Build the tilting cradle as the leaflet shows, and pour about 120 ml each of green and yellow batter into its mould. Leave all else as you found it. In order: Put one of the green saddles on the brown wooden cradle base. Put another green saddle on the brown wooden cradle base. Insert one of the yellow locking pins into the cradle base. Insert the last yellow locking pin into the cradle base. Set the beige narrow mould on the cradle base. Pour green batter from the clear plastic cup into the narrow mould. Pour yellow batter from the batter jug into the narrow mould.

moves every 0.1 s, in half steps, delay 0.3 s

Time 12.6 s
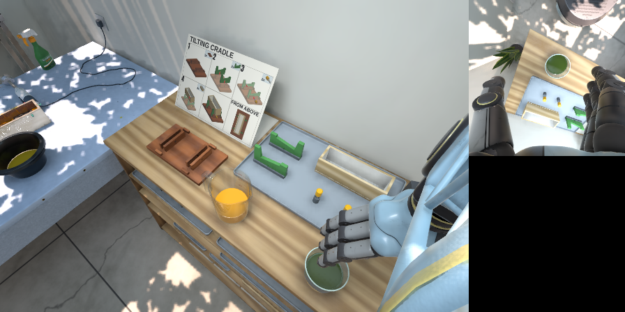C551 R560621289500600500404500529152t500408676i530590678m500590678r470590678e484498220

hold
B502500504
B508500513
B516500526
R498500506 B524501539
B530501551
R497500503 B535502559
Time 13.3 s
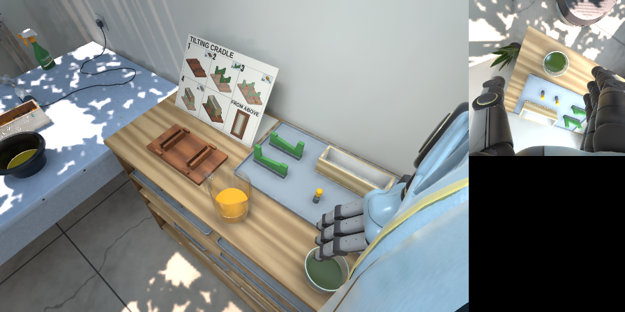C551 R557621296500600500403500525152t500408676i530590678m500590678r470590678e483498225

B539502566
B542503569
B543503570
B542503568
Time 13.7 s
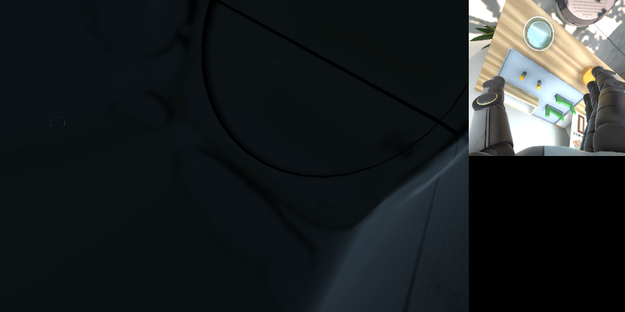C551 R539621330500600500400500508152t500408676i530590678m500590678r470590678e480498247

B539502564
B535502557
B530502549
B523501538
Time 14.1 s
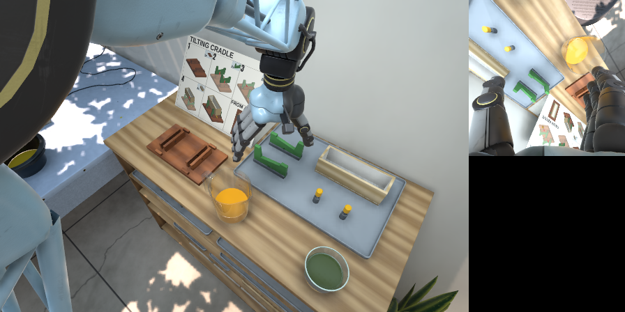C551 R512621367500600500401500488152t500408676i530590678m500590678r470590678e471498273

B516501524
B508500512
R505500497
hold
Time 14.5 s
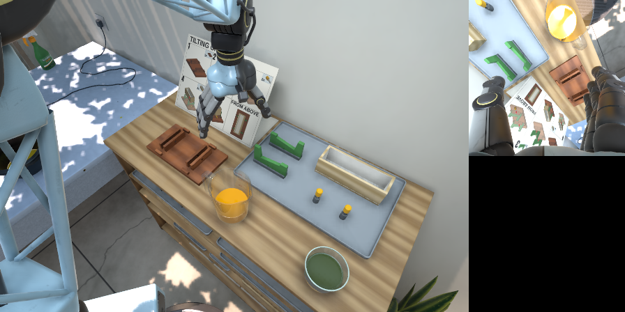C551 R493621385500600500403500476152t500408676i530590678m500590678r470590678e463498287

hold
R498500501
hold
hold
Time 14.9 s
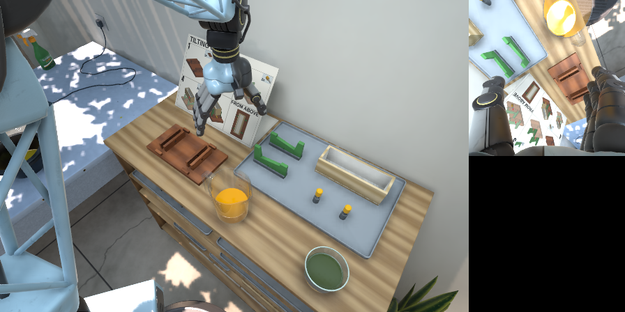C551 R493621385500600500403500476152t500408676i530590678m500590678r470590678e463498287

hold
R505502504500498500500t500501500i500499500m500499500r500499500
R513504506500494500500t500504500i500496500m500496500r500496500
R526510511500488500500t500507500i500492500m500492500r500492500
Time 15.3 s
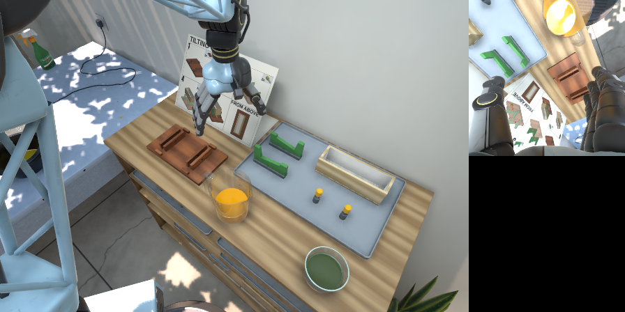C551 R492621385500600500403500476152t500408676i530590678m500590678r470590678e463498287

R536514519500484500500t500510500i500491500m500491500r500491500
R544518523500482500500t500510499i500490499m500490499r500490499
R545518523500480500500t500509499i500490499m500490499r500490499
R544518523500480500500t500507500i500490500m500490500r500490500
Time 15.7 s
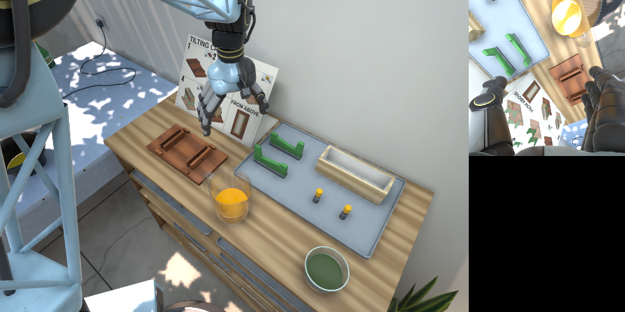C551 R497623388500600500405500468144t500415677i530582679m500582679r470582679e467500290

R544516523501480498500t500506500i500490500m500490500r500490500
R544516523502480499500t500507500i500489500m500489500r500489500
R544518523502478501500t500507500i500488500m500488500r500488500
R545518523500478500500t500508499i500489500m500489500r500489500
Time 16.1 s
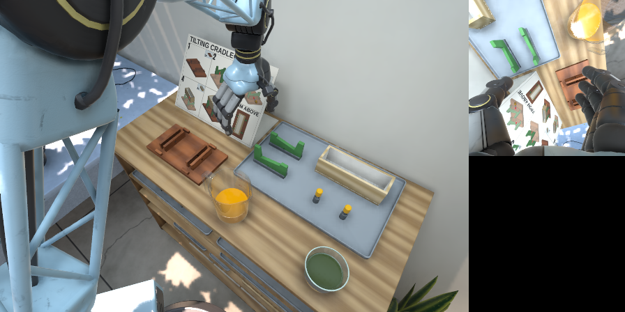C551 R507627393500600499411499454122t500424676i530569678m500569678r470569678e475505295

R547518524501480498500t500508499i500489500m500489500r500489500
R546516521501480498500t500509500i500489500m500489500r500489500
R544516521500480500500t500509500i500488500m500488500r500488500
R544518523502480501500t500510500i500488500m500488500r500488500
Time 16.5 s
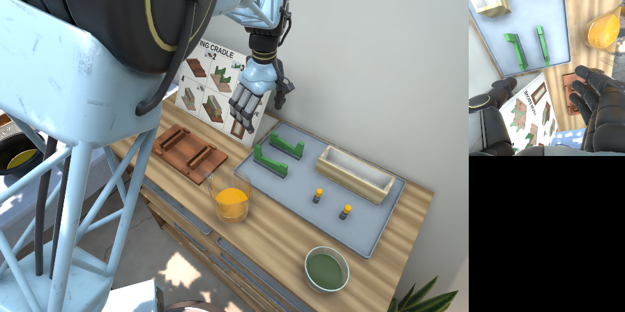C551 R517630398500600499420499440099t500433676i530556678m500556678r470556678e483510300

R544520523502482499500t500511500i500488500m500488500r500488500
R540522520501484498500t500511500i500495500m500495500r500495500
R534526520501486498500t500510500i500495500m500495500r500495500
R526534520500490500500t500511500i500496500m500496500r500496500
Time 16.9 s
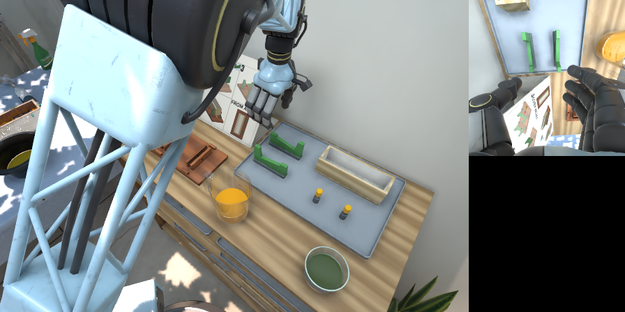C551 R527634402499600500430499429075t500444676i530542678m500542678r470542678e490517304

R518540518500494500500t500511500
R510546515501496498500t500502500i500498500m500498500r500498500
R506550514t500509498i500494499m500494499r500494499
R504550514t500502500i500499500m500499500r500499500
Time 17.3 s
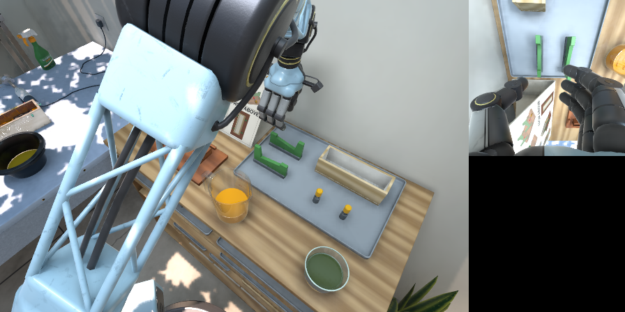C551 R533641406499600499436499423058t500456676i530536678m500536678r470536678e496523309

R503550513502500501500
R503548513t500506500i500498500m500498500r500498500
R503544511t500503500i500502500m500502500r500502500
R502532509t500502500
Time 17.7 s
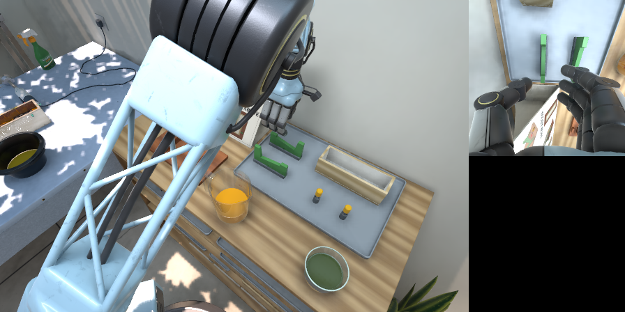C551 R534652409500600499436499423051t500460676i530534678m500534678r470534678e499529313

R502520507i500502500m500502500r500502500
R501508502
hold
hold
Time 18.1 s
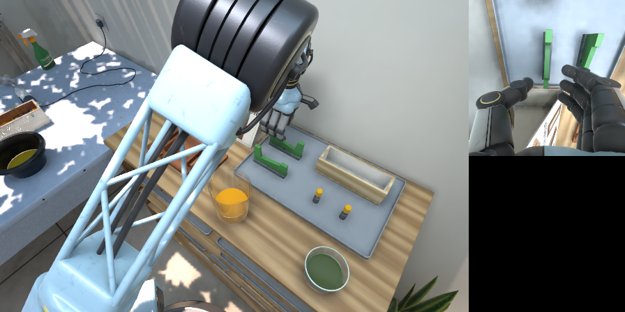C551 R535660411500600500436500423049t500463676i530535678m500535678r470535678e501533316

hold
R501504498t500503500i500497500m500497500r500497500
R500510500t500505500i500495500m500495500r500495500
R500520500
R498530499t500505500i500495500m500495500r500495500
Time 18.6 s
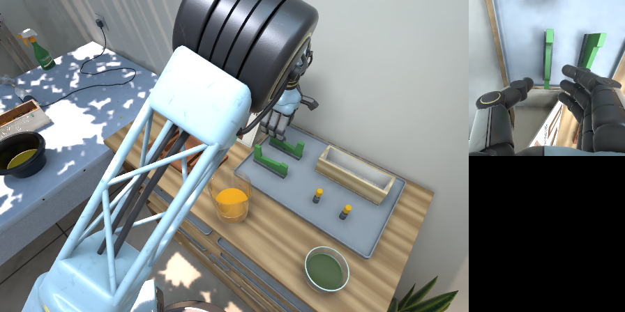C551 R535660411500600500436500423049t500463676i530535678m500535678r470535678e502533317

R500536500t500501500i500499500m500499500r500499500
R500534500t500507498i500497499m500497499r500497499
R500534500t500502500i500498500m500498500r500498500
R498532499501500498500t500504499i500498500m500498500r500498500
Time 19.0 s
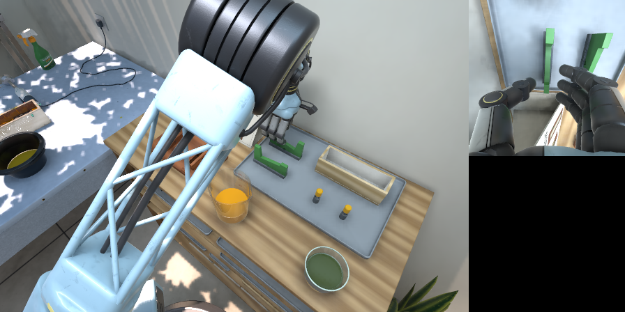C551 R535666411500600500436500423038t500468676i530529678m500529678r470529678e503536318

R498524499t500499501i500500501m500500501r500500501
R500514500t500501500i500499500m500499500r500499500
Rt500506499i500497499m500497499r500497499
Rt500499501i500499500m500499500r500499500
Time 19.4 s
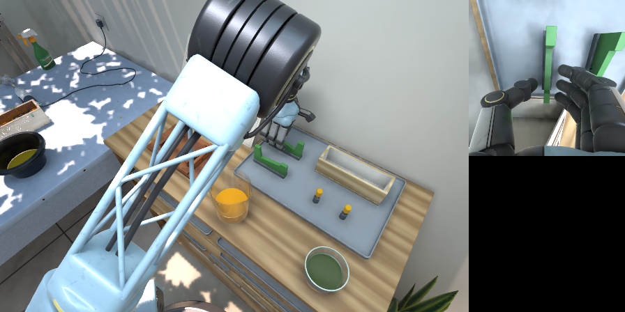C551 R535673411500600500436500423033t500471675i530528678m500528678r470528678e504539320

Rt500499501
Rt500501501i500497501m500497501r500497501
Rt500504500i500496500m500496500r500496500
Rt500505500i500495500m500495500r500495500
Rt500505500i500495500m500495500r500495500
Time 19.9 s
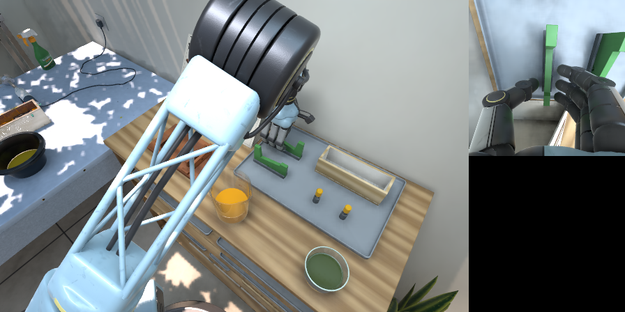C551 R535674411500600500436500423032t500472676i530527678m500527678r470527678e504539321

Rt500504500i500495500m500495500r500495500
Rt500505500i500495500m500495500r500495500
Rt500505500i500495500m500495500r500495500
Ri500495500m500495500r500495500
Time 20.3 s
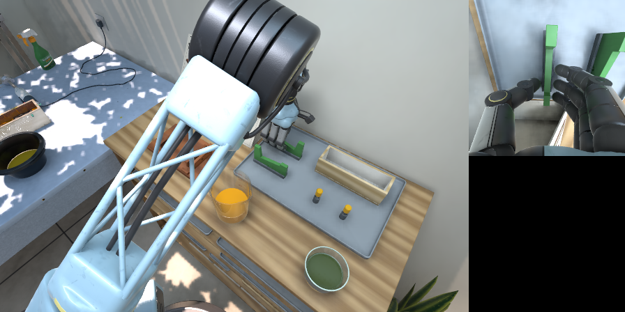C551 R535674411500600500436500423021t500477676i530521678m500521678r470521678e504539321

Rt500504500i500495500m500495500r500495500
Rt500505500i500495500m500495500r500495500
Rt500501500i500499500m500499500r500499500
Rt500507497i500497498m500497498r500497498
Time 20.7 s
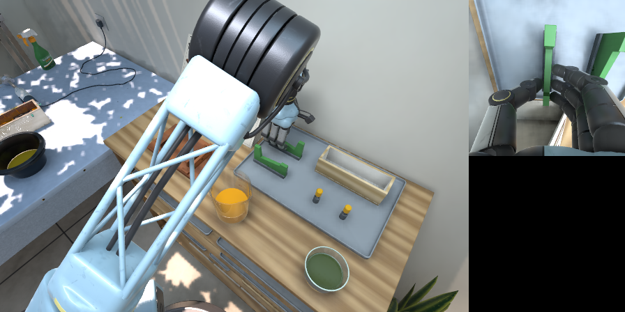C551 R535674411500600500436500423011t500482676i530516678m500516678r470516678e504539321

Rt500514493i500493496m500493496r500493496
Rt500519491i500490496m500490496r500490496
hold
hold
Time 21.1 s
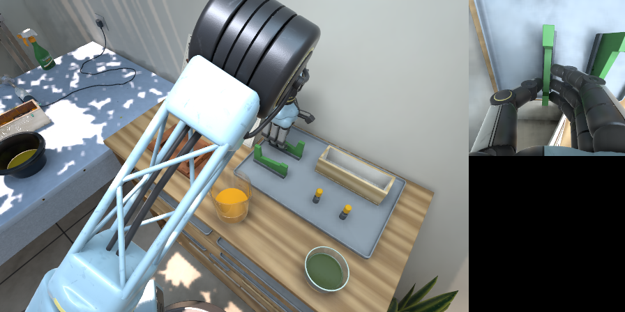C551 R535674411500600500436500423008t500483676i530514678m500514678r470514678e504539321

hold
R500488500
R501476498
R500454500
R500438500
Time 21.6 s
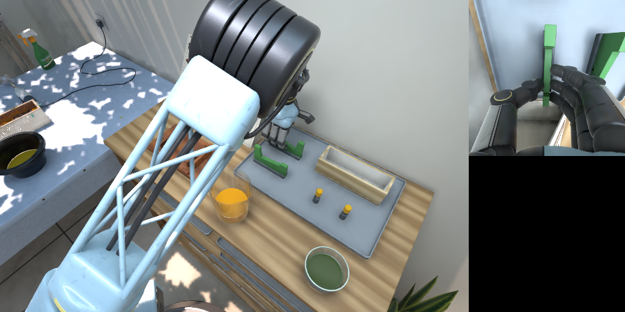C551 R535674411500600500436500423007t500484675i530514678m500514678r470514678e504539320

R498428499
R496424499
R492430498498504501500
R483438493498508501500
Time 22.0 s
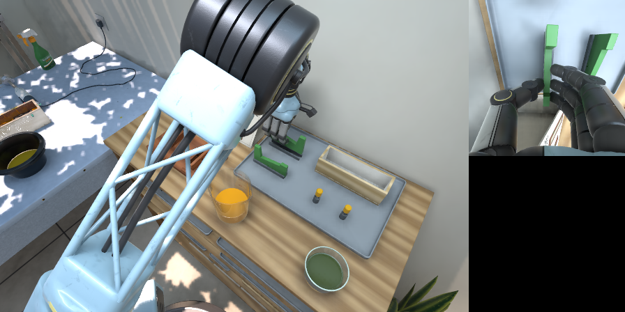C551 R535663411501600500436501423007t500484675i530514678m500514678r470514678e501533317

R468454487500514500500
R451468482500520500500
R438482476500526500500
R432492477499530502500
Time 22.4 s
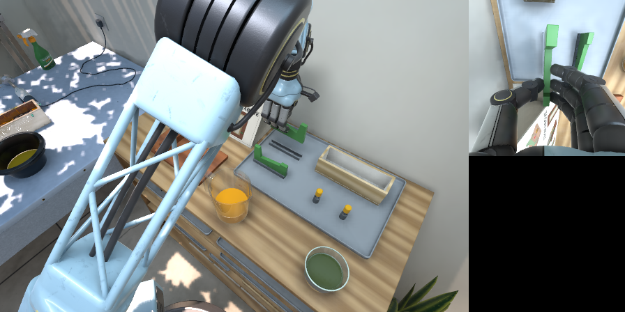C551 R532649410500600500433500426007t500484675i530514678m500514678r470514678e496526312

R427496473499532502500
R425496473498532499500
R425496477498532499500
R426498481499532502500
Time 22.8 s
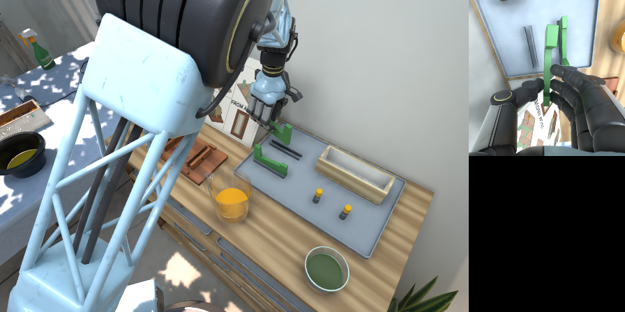C551 R519645406500600500419500441007t500484675i530514678m500514678r470514678e487518309

R430500491499532502500
R432498499500532500500
R432502512500532500500
R432504518498532501500
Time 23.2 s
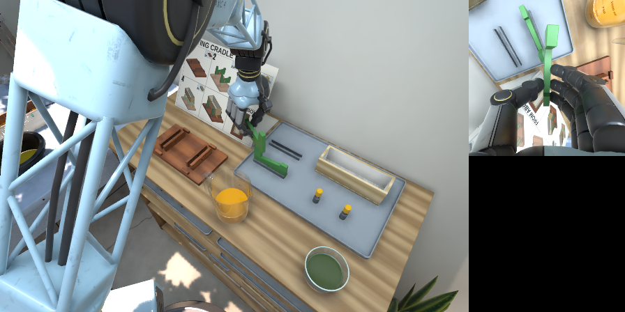C551 R503645401500600500407500462007t500484675i530514678m500514678r470514678e477512308

R436506521498532501500
R433506525500532500500
R433504525500532500500
R435504525500532500500t500516493i500490496m500490496r500490496
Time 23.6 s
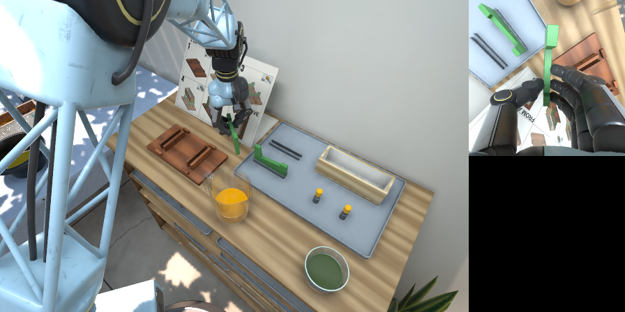C551 R488646404500600500401500486007t500484675i530514678m500514678r470514678e469511311

R435504525500532500500
R435504523500532500500
R433504525500532500500
R435504525500532500500
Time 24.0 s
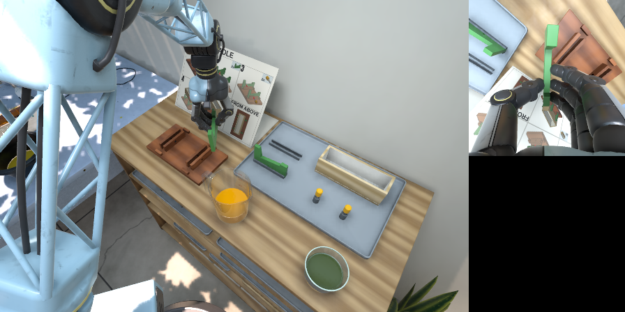C551 R474647410500600500401500510007t500484675i530514678m500514678r470514678e461511316

R435504525500532500500
R435506525500532500500
R437508526500532500500
R437510524500532500500
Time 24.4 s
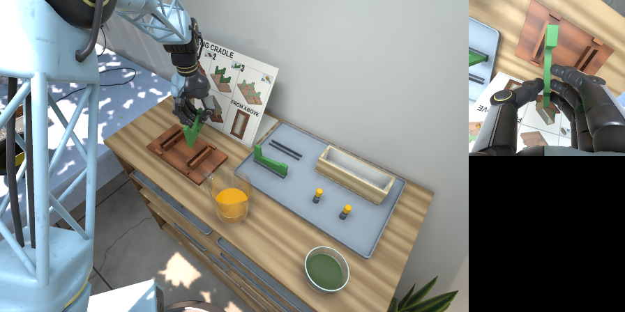C551 R460648415500600499406500534007t500484675i530514678m500514678r470514678e453512321

R444516522502528501500
R451526519502522501500
R465540515500514500500
R476548512500508500500
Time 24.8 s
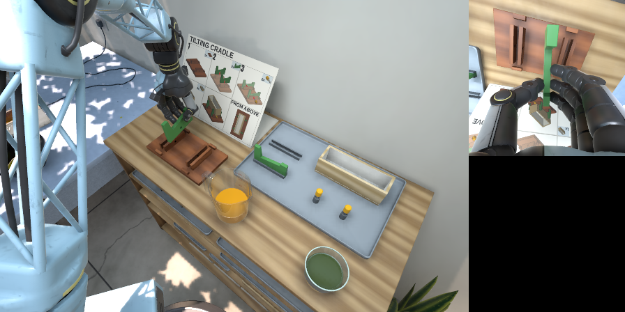C551 R446650421500600499417500556007t500484675i530514678m500514678r470514678e446515327

R485540508
R493528504
R498512501
hold
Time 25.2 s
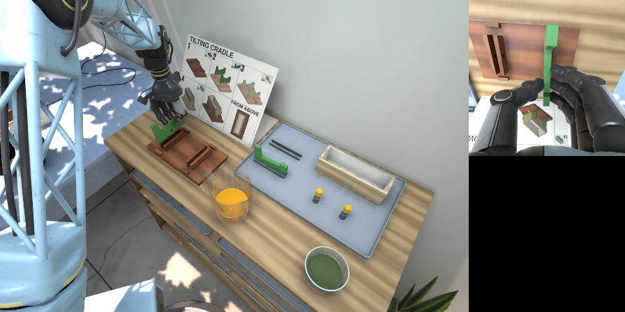C551 R439659424500600499423501564007t500484675i530514678m500514678r470514678e443520333

hold
R501502498503500505500
R501508496506500510500
R503508497
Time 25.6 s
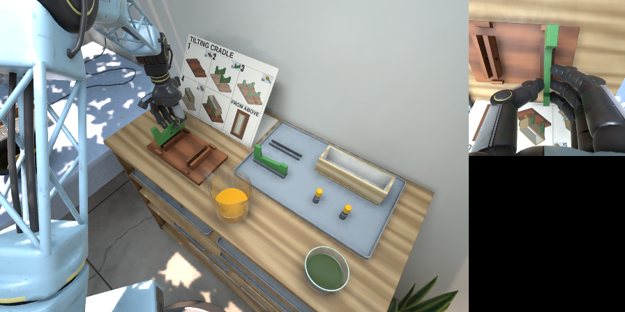C551 R439661424500600500423500563007t500484675i530514678m500514678r470514678e443520334

R502506499
R498506501
R500506500
R502504501
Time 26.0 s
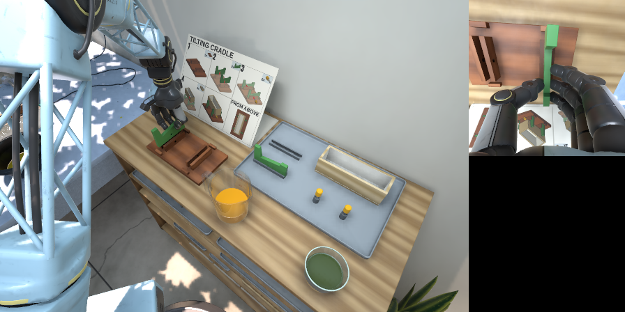C551 R439663424496600502423495563007t500484675i530514678m500514678r470514678e446520333

R500506500
R500506500
R501504498
R501502498
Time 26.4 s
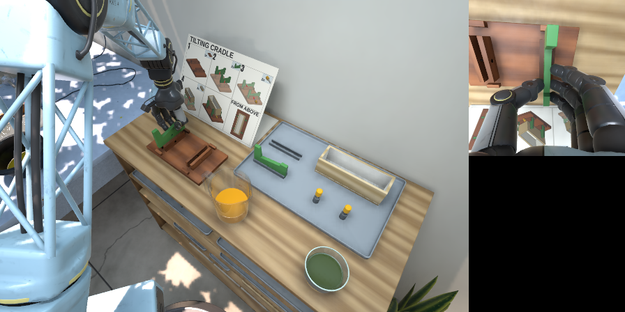C551 R439664424496600502423495563007t500484675i530514678m500514678r470514678e446521334

hold
hold
R500502500
R498506501
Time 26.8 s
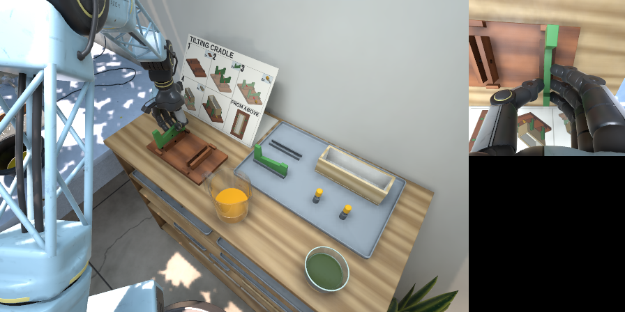C551 R439665424496600502423495563007t500484675i530514678m500514678r470514678e446521334

R498510501
R500512500
R500512500
R500514500
R500512500
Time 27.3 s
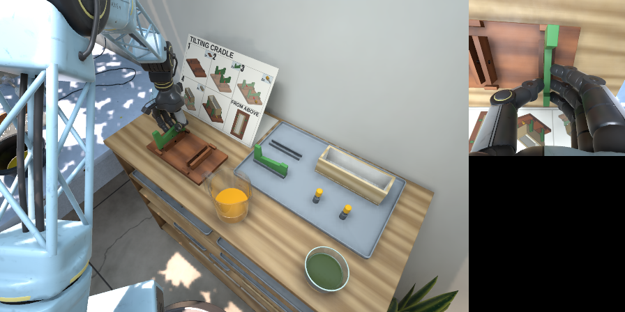C551 R439667424496600502423495563006t500484675i530514678m500514678r470514678e446522335

R500510500
R500510500t500515494i500489496m500489496
R500508500
R500506500
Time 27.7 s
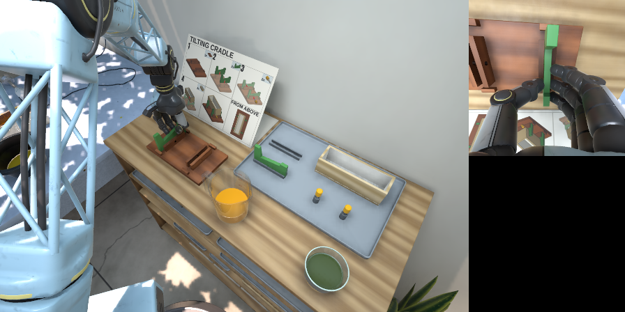C551 R439669424496600502423495563006t500484675i530514678m500514678r470514678e446523336

R500506500
hold
hold
R500502500
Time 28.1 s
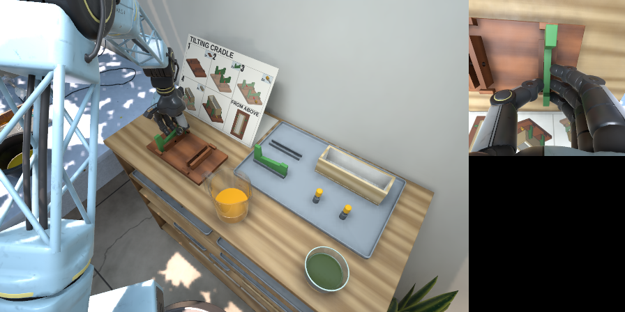C551 R439671424496600502423495563008t500483676i530514678m500514678r470514678e446524337

Rt500512495i500492497m500492497r500492497
Rt500504499i500497499m500497499r500497499
Rt500499500i500501500m500501500r500501500
hold
R501502498i500501500m500501500r500501500
Rt500500499i500501500m500502500r500501500
Rt500497500i500503500m500504500r500503500
Rt500493500i500509500m500509500r500507500
R498500499t500492500i500510500m500509500
Rt500496500i500510500m500509500
Ri500503500m500502500
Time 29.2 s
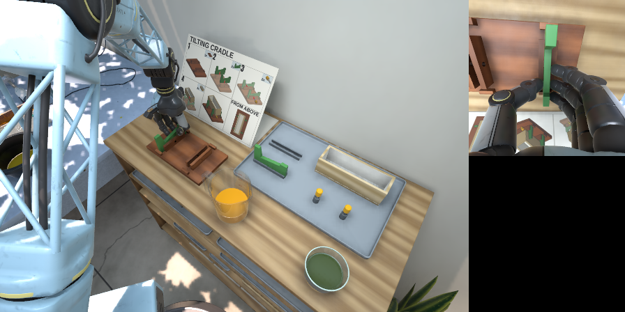C551 R439671424496600502423495563013t500480675i530516678m500516677r470517678e446524337

Ri500499500m500499500
hold
Ri500498500
hold
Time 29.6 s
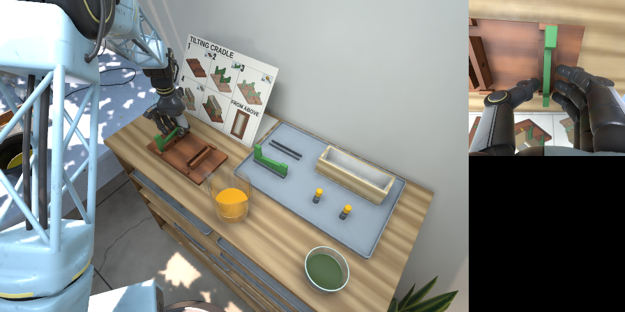C551 R439671424496600502423495563026t500475675i530524678m500524678r470522678e446524337

R500498500t500497500i500502500m500502500r500503500
R500490500t500494500i500506500m500506500r500506500
R500476500t500493500i500507500m500507500r500508500
R500454500
R502436499500502500500r500503500
R505426497
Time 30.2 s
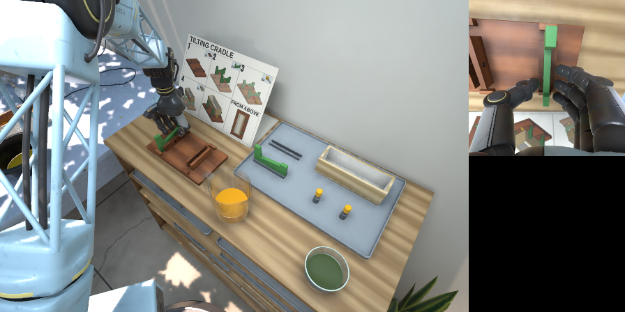C551 R439669424496600502423495563031t500472676i530526678m500526678r470526678e446523336

R507430496500504500500
R519442493500510500500
R533458486498518499500
R547474480498524499500
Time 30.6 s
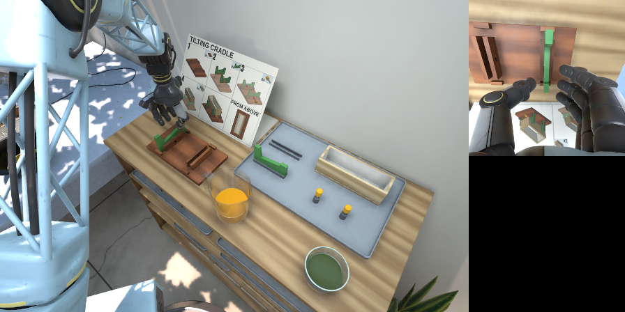C551 R439656424496600503423495564039t500468676i530530678m500530678r470530678e445516328

R554488478498528499500
R557496474498532499500
R560498473498532499500
R561496474498532499500
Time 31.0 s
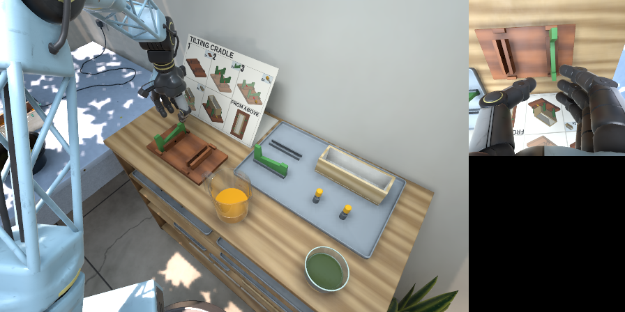C551 R447648420497600503434496575039t500468676i530530678m500530678r470530678e446512323

R562496472498534499500
R562500472498534499500
R562500472500532500500
R562498472500532500500
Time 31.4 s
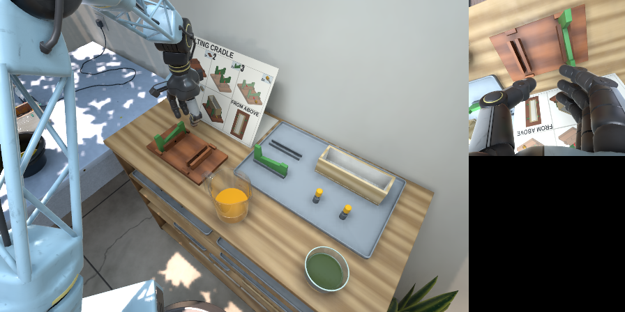C551 R460647415497600502454497589039t500468676i530530678m500530678r470530678e448510319

R562496472498532499500
R562498472498532499500
R561498474498534499500
R564498472499534498500
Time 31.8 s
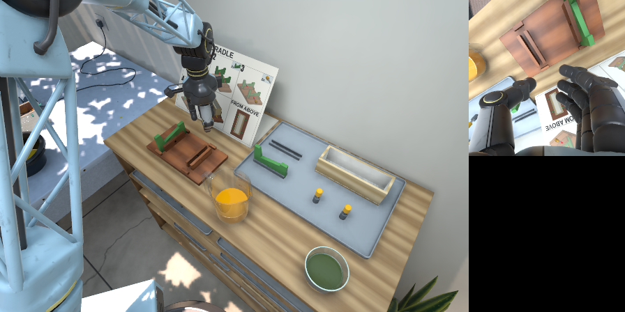C551 R474647408498600503477497597039t500468676i530530678m500530678r470530678e451509316

R562498472499532498500
R561500474498532499500
R561498474498532499500
R561498474498532499500
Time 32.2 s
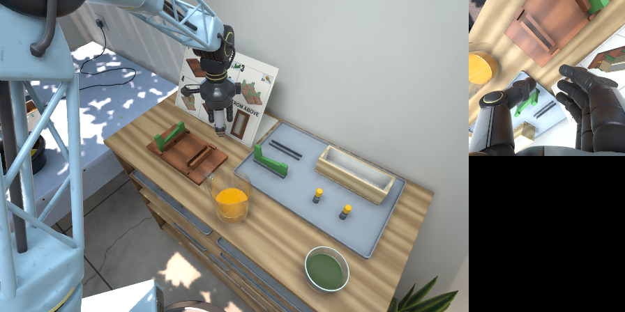C551 R487646402499600502502498600039t500468676i530530678m500530678r470530678e453508314

R560498471498534499500
R561498474500534500500
R561500474501532498500
R562500472499532498500
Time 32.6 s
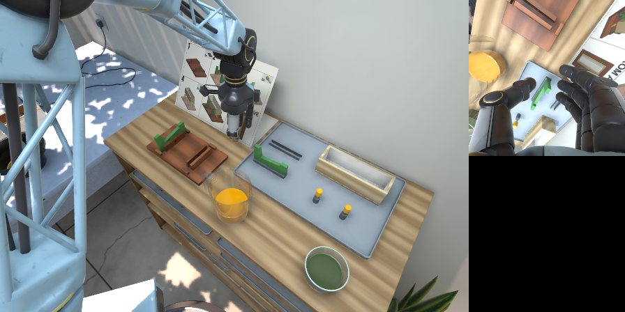C551 R500646396499600501526499597039t500468676i530530678m500530678r470530678e456508314

R560500471498532499500
R557508474498528499500
R554518478498524499500
R547534482500518500500
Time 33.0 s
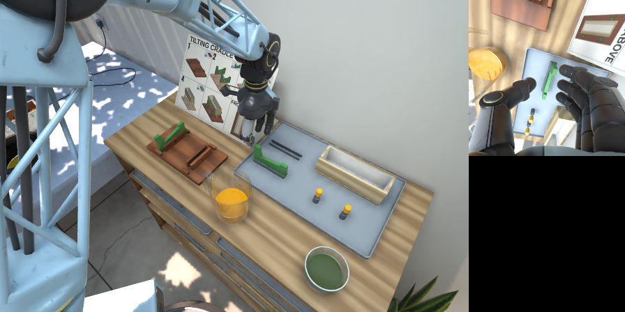C551 R514646390500600501549499587039t500468676i530530678m500530678r470530678e459509314

R540550484501510498500
R529562487501504498500
R522564489
R517548492
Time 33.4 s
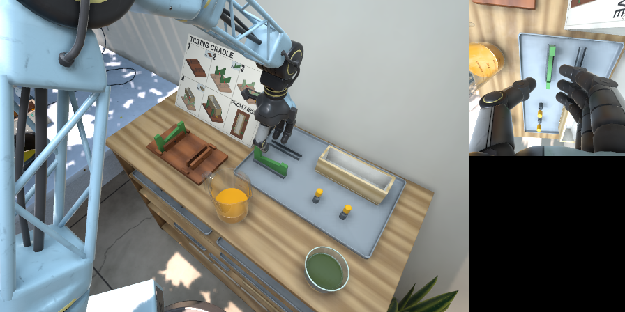C551 R525651385500600500563500578039t500468676i530530678m500530678r470530678e464513317

R512530495500500500500
R504512499
hold
hold
